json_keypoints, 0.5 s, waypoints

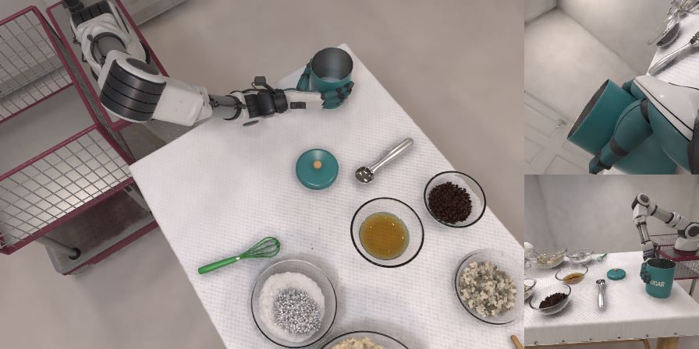R 721 -503 948, 94 34 -3, 34 -94 2, 96, tips 16 -9 124, 21 111 121, 3 108 125, -13 109 121. Camera 275 -1033 1975, 13 35 -93, 85 -52 -7
{"arm": {"points": [607.9, -544.2, 951.9, 701.1, -448.9, 947.5, 740.5, -558.0, 949.4], "thumb": [16.3, -9.4, 123.7], "index": [21.0, 111.5, 120.7], "middle": [3.1, 107.5, 124.8], "ring": [-13.0, 109.0, 120.8]}}

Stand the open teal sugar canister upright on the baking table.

{"arm": {"points": [607.7, -544.4, 951.8, 700.9, -449.1, 947.6, 740.3, -558.2, 949.2], "thumb": [18.3, -43.1, 99.7], "index": [20.9, 132.1, 104.3], "middle": [4.1, 134.4, 102.7], "ring": [-11.9, 134.1, 101.0]}}
